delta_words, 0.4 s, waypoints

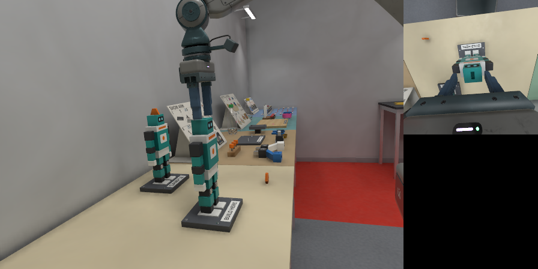R -2 54 627, 1 100 1, -36 1 -93, 64. Base. Camera 321, -2 17 99, 100 9 0

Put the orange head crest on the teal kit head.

R right 61 up 33 away 56 cw 20 close 24 B500500500
